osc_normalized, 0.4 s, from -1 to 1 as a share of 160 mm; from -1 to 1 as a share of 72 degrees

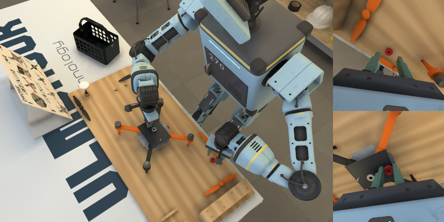R 437 -79 855, 1 0 -100, -17 -99 -1, 25. L 273 213 817, -1 0 -100, 42 -91 0, 48. Base. Camera 815 453 1946, -37 -41 -83, -81 59 7

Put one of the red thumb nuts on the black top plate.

[0.000, -0.004, -0.007, -0.002, 0.002, -0.694, 0.65, 0.000, 0.000, 0.000, 0.000, 0.000, 0.000, 0.12, 0.000, 0.000, 0.000]
